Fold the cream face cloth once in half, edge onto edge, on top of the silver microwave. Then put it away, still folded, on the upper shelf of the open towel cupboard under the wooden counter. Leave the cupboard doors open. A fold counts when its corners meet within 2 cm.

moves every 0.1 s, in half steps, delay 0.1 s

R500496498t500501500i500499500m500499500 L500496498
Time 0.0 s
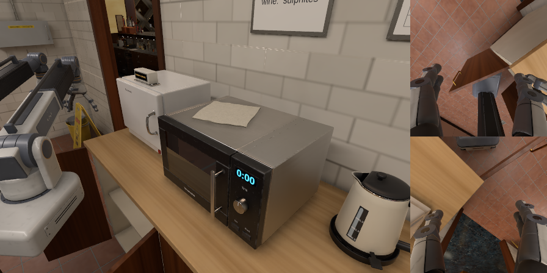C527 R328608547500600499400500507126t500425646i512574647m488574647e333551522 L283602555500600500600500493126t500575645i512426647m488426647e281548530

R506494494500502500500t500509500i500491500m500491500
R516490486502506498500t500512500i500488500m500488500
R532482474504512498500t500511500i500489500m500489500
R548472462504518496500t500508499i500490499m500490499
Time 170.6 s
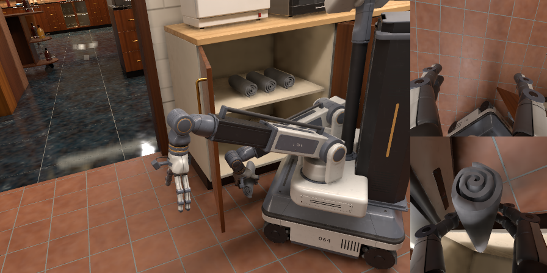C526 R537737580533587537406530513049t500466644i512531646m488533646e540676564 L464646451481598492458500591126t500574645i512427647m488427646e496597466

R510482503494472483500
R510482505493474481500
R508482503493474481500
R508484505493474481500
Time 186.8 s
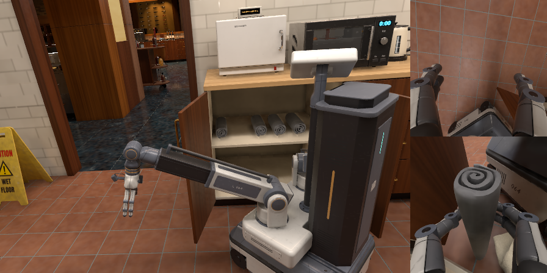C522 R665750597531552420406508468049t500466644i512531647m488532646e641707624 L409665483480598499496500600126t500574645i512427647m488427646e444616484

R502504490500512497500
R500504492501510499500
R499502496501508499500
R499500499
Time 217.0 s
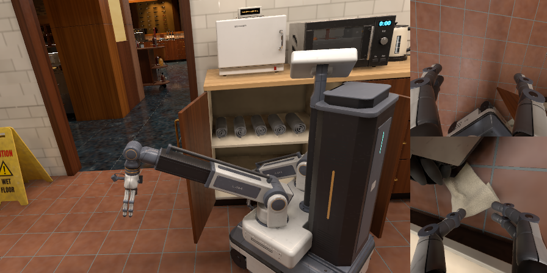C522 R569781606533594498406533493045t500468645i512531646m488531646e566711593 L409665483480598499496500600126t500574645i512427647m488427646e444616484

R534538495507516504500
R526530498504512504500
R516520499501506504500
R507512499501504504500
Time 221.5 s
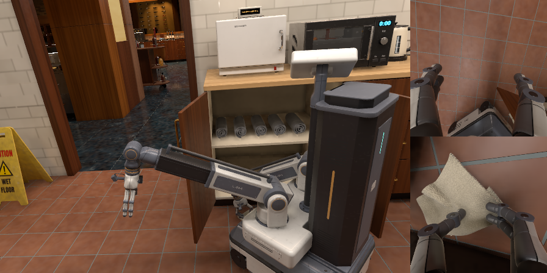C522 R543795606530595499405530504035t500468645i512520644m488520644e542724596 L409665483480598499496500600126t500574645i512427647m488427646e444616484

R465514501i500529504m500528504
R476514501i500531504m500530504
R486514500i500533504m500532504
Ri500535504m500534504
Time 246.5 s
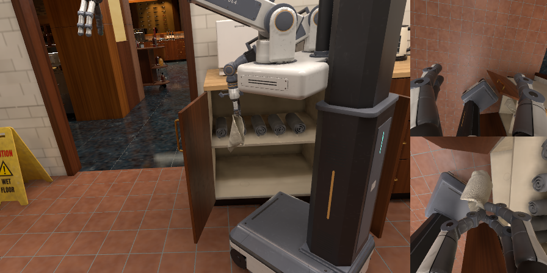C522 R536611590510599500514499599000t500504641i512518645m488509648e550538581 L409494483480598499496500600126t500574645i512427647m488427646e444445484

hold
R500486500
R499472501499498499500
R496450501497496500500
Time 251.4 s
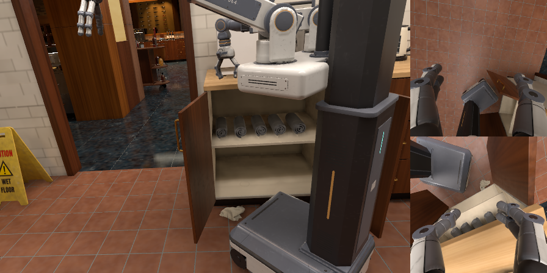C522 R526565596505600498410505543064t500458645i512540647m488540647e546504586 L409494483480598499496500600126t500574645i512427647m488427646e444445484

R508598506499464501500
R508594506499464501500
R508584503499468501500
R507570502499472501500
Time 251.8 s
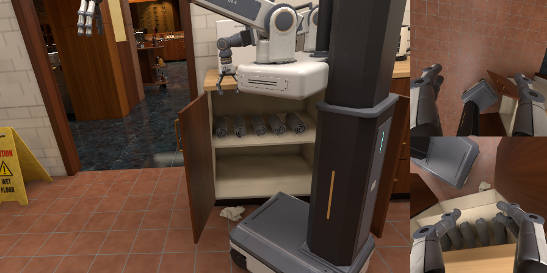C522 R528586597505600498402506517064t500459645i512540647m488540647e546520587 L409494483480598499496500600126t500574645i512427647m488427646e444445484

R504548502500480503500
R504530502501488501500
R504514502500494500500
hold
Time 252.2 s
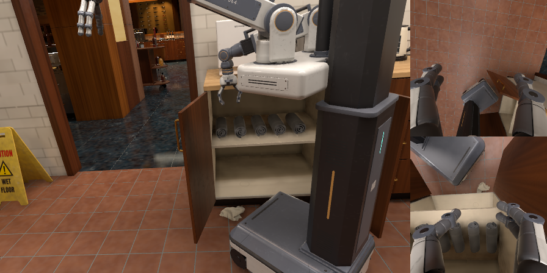C522 R528596597505600498400505505064t500459645i512540647m488540647e547526588 L409494483480598499496500600126t500574645i512427647m488427646e444445484

hold
R501496499
R501498499 L503498500
R501504499e501506499 L503504500e500508500
R503512500e500514500 L503512500e500514500
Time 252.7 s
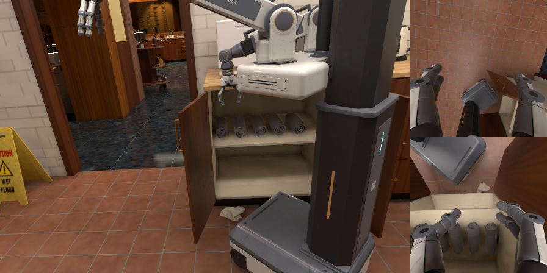C522 R528596597505600498400505504064t500459645i512540647m488540647e547527588 L409494483480598499496500600126t500574645i512427647m488427646e444446484

R501518501e500522500 L503518500e500520500
R501524501e500528500 L503522500e500526500
R501532499e501534499 L501530499e500534500
R501538499e501540499 L500536500e499540499
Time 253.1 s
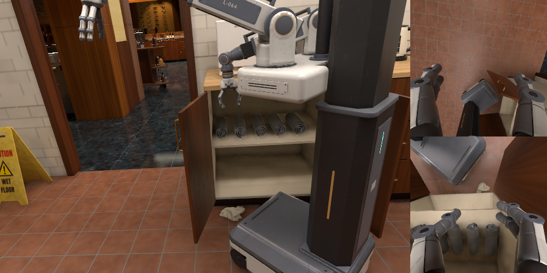C522 R528601597505600498400505504064t500459645i512540647m488540647e547533588 L409500483480598499496500600126t500574645i512427647m488427646e444451484

R501542499e500544500 L501542501e500544500
R501548501e500550500 L503548500e500550500
R501548501e500548500 L503548500e501550501
R503546500e500546500 L503544500e500546500
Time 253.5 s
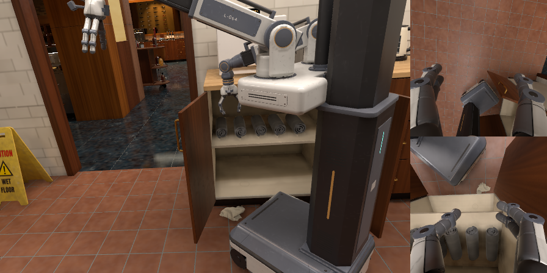C522 R528611597505600498400505504064t500459645i512540647m488540647e546542588 L409509483480598499496500600126t500574645i512427647m488427646e444461484

R501538499e501540499 L503536500e500540500
R500532500e500534500 L503530500e500536497
R500534500e500538500 L501534499e500538500
R503542500e501544499 L503542500e500546500
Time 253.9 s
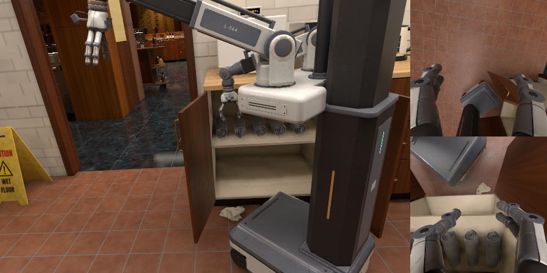C522 R528619597505600498400505504064t500459645i512540647m488540647e546551588 L409518483480598499496500600126t500574645i512427647m488427646e444469484

R503540500e501542499 L503540500e500544500
R501538501e500540500 L501536501e500538500
R500532500e500534500 L500530500e499534501
R501534499e501536499 L503532500e500536500
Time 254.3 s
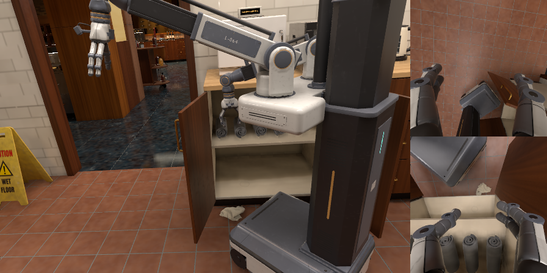C522 R528628597505600498400505504064t500459645i512540647m488540647e546559588 L409527483480598499496500600126t500574645i512427647m488427646e444478484

R501532499e501534499 L503532500e501536499
R503534500e501536499 L503534500e500538500
R501532501e500536500 L501532499e500536500
R501538501e500540500 L503536500e500540500
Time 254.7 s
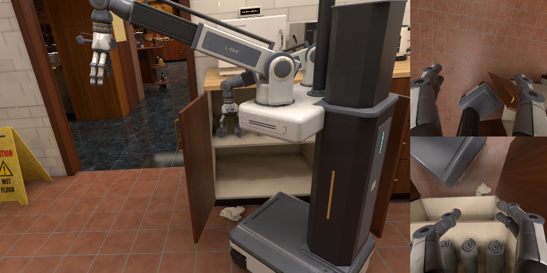C522 R528635597505600498400505504064t500459645i512540647m488540647e546567588 L409534483480598499496500600126t500574645i512427647m488427646e444485484

R500538500e500540500 L503536500e500540500
R501534499e501536499 L501532501e500536500
R501538499e501540499 L500536500e500540500
R500540500e500544497 L503540500e500544500
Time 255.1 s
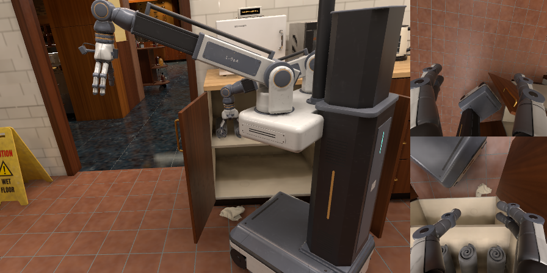C522 R528643597505600498400505504064t500459645i512540647m488540647e546575588 L409542483480598499496500600126t500574645i512427647m488427646e444494484

R501540501e500542500 L503540500e503542500
R503542500e500544500 L503540500e500544500
R503546500e501546499 L501544499e500548500
R500542500e500544500 L501542499e500544500
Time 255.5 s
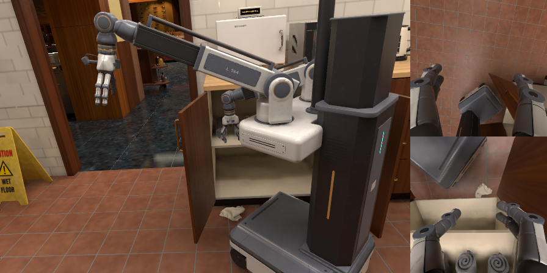C522 R529653597505600498400505504064t500459645i512540647m488540647e547584588 L409551483480598499496500600126t500574645i512427647m488427646e444503484

R500536500e500538500 L503536500e500540500
R500530500e501534499 L501530501e500534500
R501536499e501538499 L501534501e500538500
R503542500e501544499 L503540500e500544500
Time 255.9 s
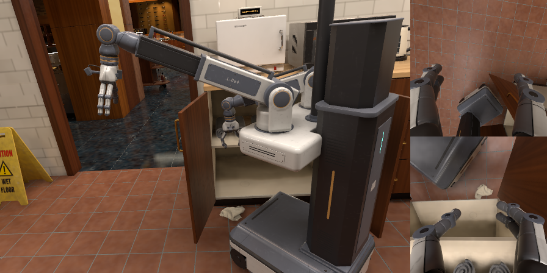C522 R528661597505600498400505504064t500459645i512540647m488540647e546592588 L409559483480598499496500600126t500574645i512427647m488427646e444511484

R503540500e500544500 L503540500e500544500
R500542500e500544500 L501542499e500544500
R500536500e500540500 L500536500e499538499
R500536500e500538500 L501534499e500538500
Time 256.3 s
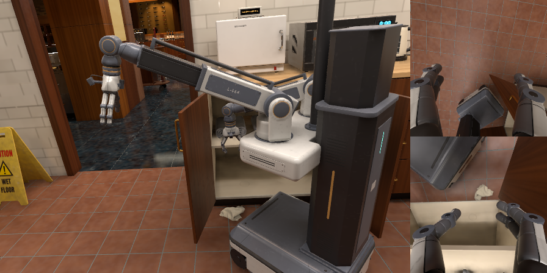C522 R528670597505600498400505504064t500459645i512540647m488540647e546601588 L409569483480598499496500600126t500574645i512427647m488427646e444520484

R501540501e500542500 L503538500e500542500
R501540501e500542500 L503540500e500544500
R501536499e501540499 L501536501e500540500
R501538499e501542499 L501538501e500542500
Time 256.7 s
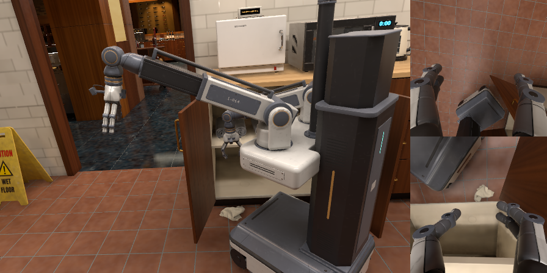C522 R528678597505600498400505504064t500459645i512540647m488540647e546610588 L409577483480598499496500600126t500574645i512427647m488427646e444528484

R500544500e500546500 L503542500e500546500
R501542501e500544500 L501540499e500544500
R501540501e500542500 L501540499e499544501
R501538499e501540499 L500538500e500540500
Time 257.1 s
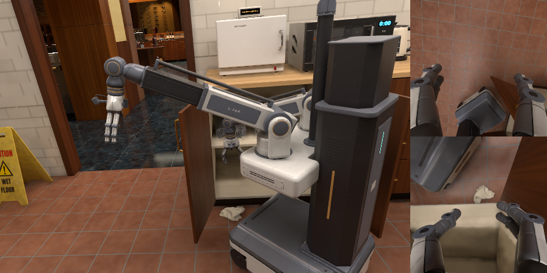C522 R528687597505600498400505504064t500459645i512540647m488540647e546619588 L409586483480598499496500600126t500574645i512427647m488427646e444538484

R500534500e501538499 L501532501e500536500
R500528500e499532499 L503526500e500530500
R500520500e501524499 L503518500e501524499
R501512499 L501512499
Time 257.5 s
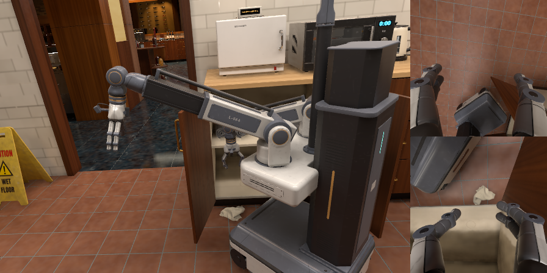C522 R528694597505600498400505504064t500459645i512540647m488540647e546625588 L409593483480598499496500600126t500574645i512427647m488427646e444544484

hold
hold
hold
R501500501
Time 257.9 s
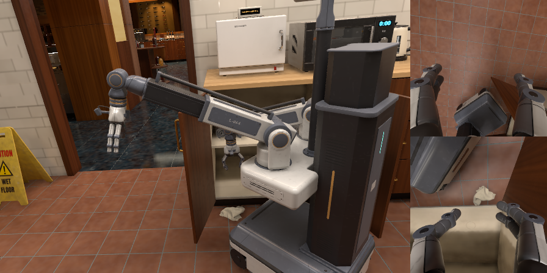C522 R528696597505600498400505504064t500459645i512540647m488540647e546626588 L409594483480598499496500600126t500574645i512427647m488427646e444545484

hold
hold
R500502500e501504499 L501500501e501504501
R500508500e501510499 L501506501e501510501
R501516499e501518499 L501516501e501518501
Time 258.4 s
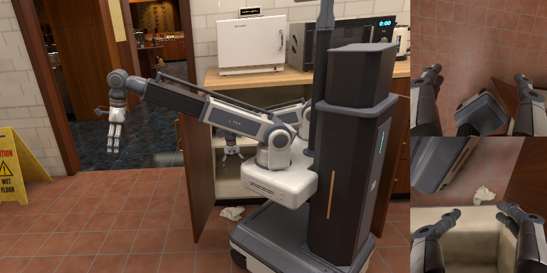C522 R528697597505600498400505504064t500459645i512540647m488540647e546627588 L409595483480598499496500600126t500574645i512427647m488427646e444546484

R501524499e501526499 L501524499e500526500
R500532500e500534500 L501532499e500534500
R500540500e500542500 L501540499e500542500
R501546501e500548500 L501546501e500548500
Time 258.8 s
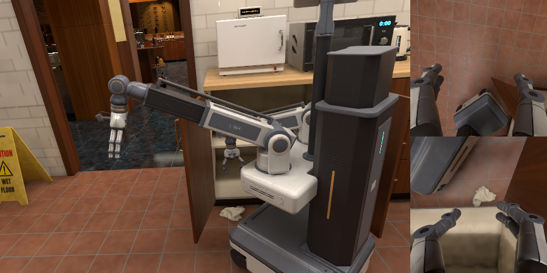C522 R528704597505600498400505504064t500459645i512540647m488540647e546634588 L409602483480598499496500600126t500574645i512427647m488427646e444553484

R503546500e501546499 L501544501e503546500
R500544500e501546499 L501540501e500544500
R500536500e500538500 L501534499e500538500
R500536500e500538500 L501536499e500540497
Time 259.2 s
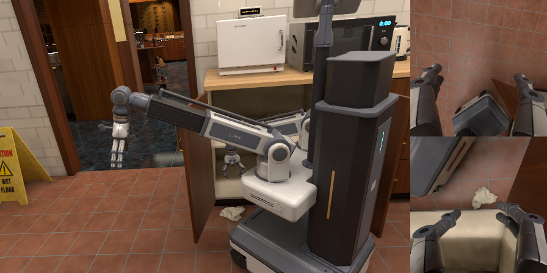C522 R528713597505600498400505504064t500459645i512540647m488540647e546643588 L409611483480598499496500600126t500574645i512427647m488427646e444562484

R501538499e501542499 L501540499e500542500
R501542499e501544499 L501540501e500544500
R500542500e500544500 L501542501e501544501
R500544500e500546500 L503542500e500546500
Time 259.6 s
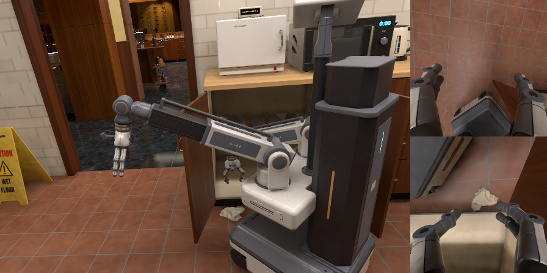C522 R528722597505600498400505504064t500459645i512540647m488540647e546652588 L409621483480598499496500600126t500574645i512427647m488427646e444571484

R501538501e500540500 L501536499e500540500
R501540501e501542499 L501538499e500542500
R500538500e500540500 L500538500e500542500
R500542500e500544500 L501542501e500544500
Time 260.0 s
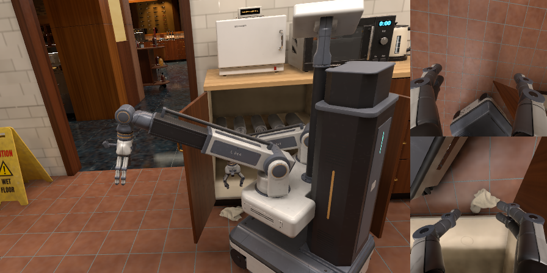C522 R528731597505600498400505504064t500459645i512540647m488540647e546661588 L409629483480598499496500600126t500574645i512427647m488427646e444580484

R500538500e501540499 L501536501e500540500
R500532500e501534499 L503532500e503536500
R500532500e501536499 L501532499e500536500
R501538499e501540499 L501538499e500540500
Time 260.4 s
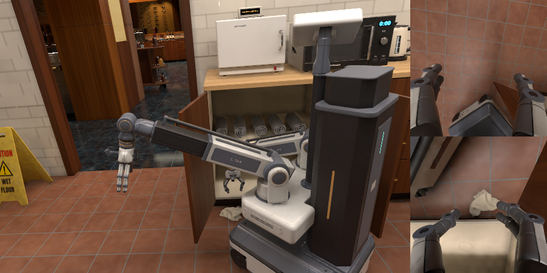C522 R528739597505600498400505504064t500459645i512540647m488540647e546669588 L409637483480598499496500600126t500574645i512427647m488427646e444588484

R501534499e501536499 L500532500e500534500
R500532500e500534500 L501530501e500534500
R500534500e500538500 L501534501e500538500
R501542501e500544500 L501542499e500544500
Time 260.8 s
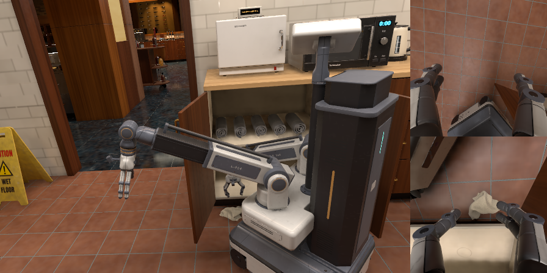C522 R528747597505600498400505504064t500459645i512540647m488540647e546677588 L409645483480598499496500600126t500574645i512427647m488427646e444596484

R501538501e500540500 L501538499e500540500
R500532500e500536500 L500532500e500534500
R500534500e501538499 L501532501e500536500
R500540500e500542500 L501538501e500542500
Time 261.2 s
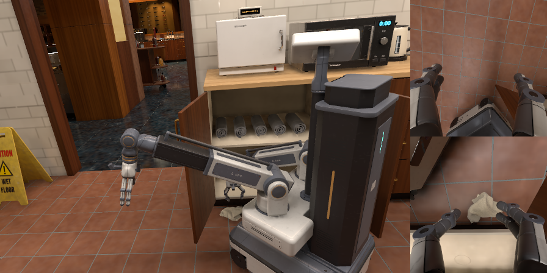C522 R528755597505600498400505504064t500459645i512540647m488540647e546685588 L409653483480598499496500600126t500574645i512427647m488427646e444604484

R500542500e500544500 L501540499e500544500
R500542500e501544499 L500542500e501544499
R500536500e501540499 L501536499e500540500
R501530499e501534499 L501528501e500532500
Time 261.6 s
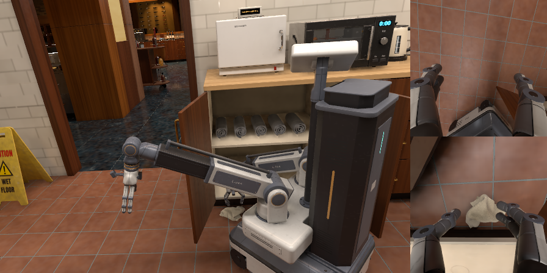C522 R528764597505600498400505504064t500459645i512540647m488540647e546694588 L409662483480598499496500600126t500574645i512427647m488427646e444613484

R501520499e501524499 L503518500e500524500
R500510500 L501510501
hold
hold
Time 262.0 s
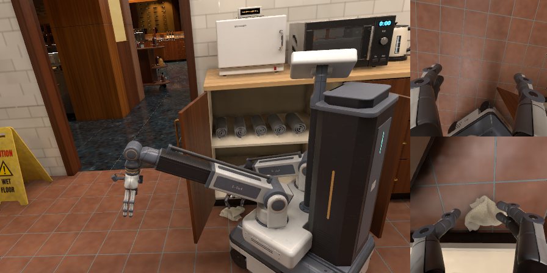C522 R528766597505600498400505504064t500459645i512540647m488540647e546697588 L409665483480598499496500600126t500574645i512427647m488427646e444616484

hold
L501498499
hold
R501502501t500502500i500499500m500499500
R498508504t500512499i500491499m500491499
R498516510t500503500i500498500m500498500
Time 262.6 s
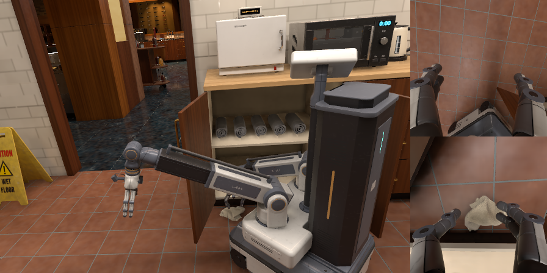C522 R529767597505600498400505504063t500460645i512540647m488539647e546698588 L409665483480598499496500600126t500574645i512427647m488427646e444616484

R494526517501500501500t500515497i500488498m500488498
R494536523t500496500i500502500m500502500
R491544525i500502500
R492550527501500504500
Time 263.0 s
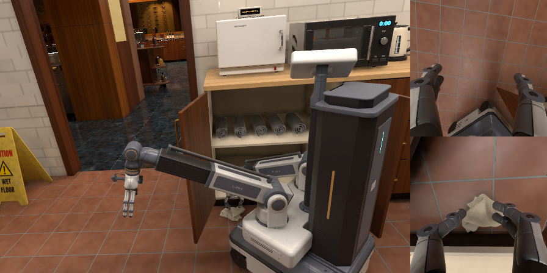C522 R527773601505600498400505504048t500468644i512533646m488533646e545704592 L409665483480598499496500600126t500574645i512427647m488427646e444616484

R492548521
R495544515501500504500
R497540511
R500538506503500503500
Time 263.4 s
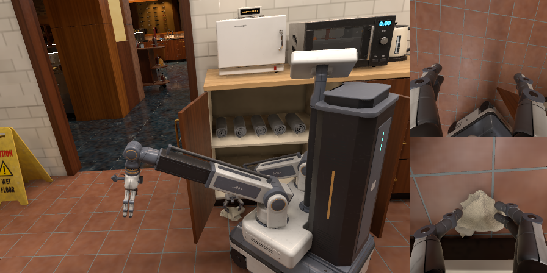C522 R526784605502600499400502504057t500462645i512537646m488537646e544712595 L409665483480598499496500600126t500574645i512427647m488427646e444616484

R500532503503500503500
R500526503
R500518503500500503500
R500510500
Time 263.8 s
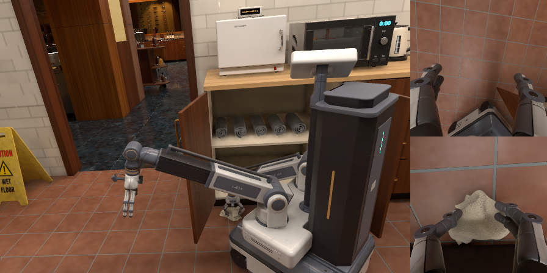C522 R526790606501600500400501504058t500462645i512537647m488537646e544717595 L409665483480598499496500600126t500574645i512427647m488427646e444616484

R500504500
hold
R500498500
hold
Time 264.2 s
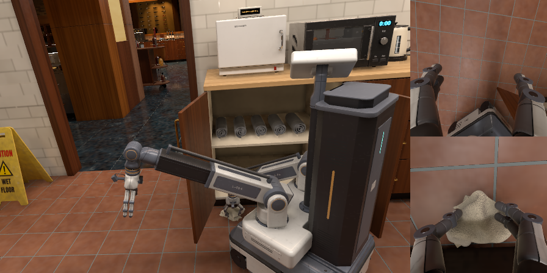C522 R526792606500600500400500504058t500462645i512537646m488537646e545718595 L409665483480598499496500600126t500574645i512427647m488427646e444616484

R500498500
R500504500
R500508500
R500510500
R500510500
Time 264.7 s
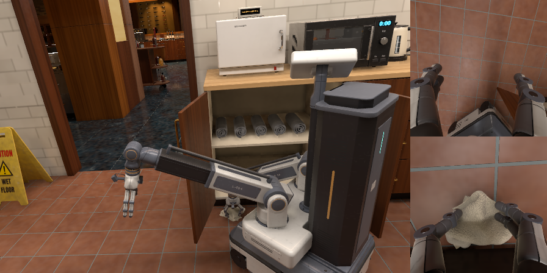C522 R526793606500600500400500504058t500462645i512537647m488537646e544719595 L409665483480598499496500600126t500574645i512427647m488427646e444616484

R500510500
R500510500
R500510500
R500510500
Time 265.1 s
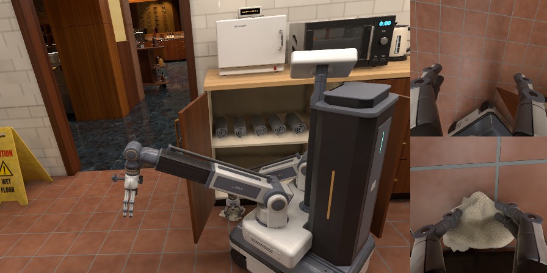C522 R526796606500600500400500504057t500462645i512537646m488537646e544721595 L409665483480598499496500600126t500574645i512427647m488427646e444616484

Rt500500501
R500496500
Rm500501501
Rt500499501
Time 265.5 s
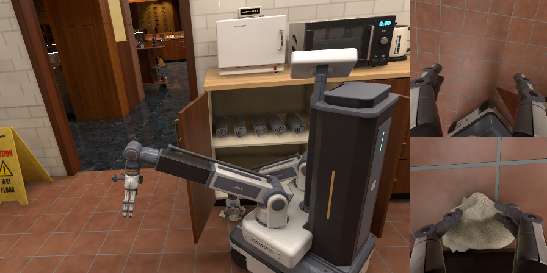C522 R526795606500600500400500504057t500462646i512537646m488537646e544721595 L409665483480598499496500600126t500574645i512427647m488427646e444616484

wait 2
Rt500499500
Rt500505500i500495500m500495500
hold
Rm500495500
Rt500506500i500495500m500495500
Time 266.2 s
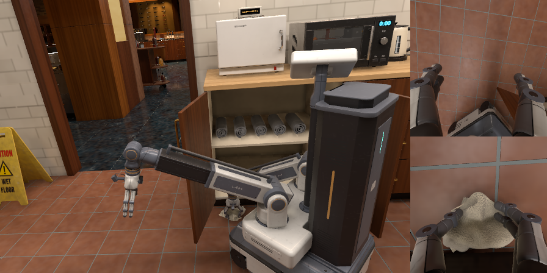C522 R526795606500600500400500504052t500464646i512533647m488534647e544721595 L409665483480598499496500600126t500574645i512427647m488427646e444616484

Ri500495500m500494500
Rt500506499i500495500
Rt500506499i500495500m500494499
Rt500506500i500495500m500494500
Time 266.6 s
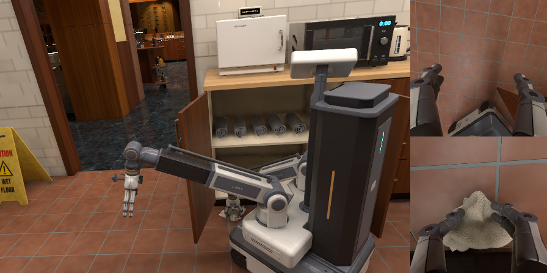C522 R526795606500600500400500504044t500468646i512528647m488529647e544721595 L409665483480598499496500600126t500574645i512427647m488427646e444616484

Rt500505500i500495500m500494500
Rt500505500i500495500m500495500
Rt500506500i500495500m500494500
Ri500495500m500494500
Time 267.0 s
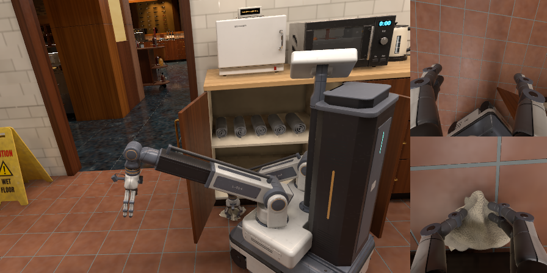C522 R526796606500600500400500504034t500472646i512523647m488524647e544721595 L409665483480598499496500600126t500574645i512427647m488427646e444616484

Rt500506500i500495500m500494500
Rt500506500i500495500m500494500
Rt500506499i500495500m500493499
Rt500507499i500495500m500493499
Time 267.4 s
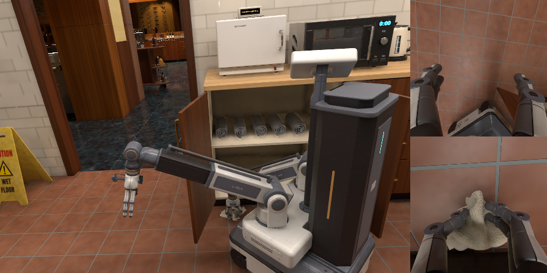C522 R526795606500600500400500504024t500476646i512517647m488518647e544721595 L409665483480598499496500600126t500574645i512427647m488427646e444616484

Rt500502499i500495500m500493499
Ri500495500m500494500
Ri500494500m500494500
Ri500494500m500493500
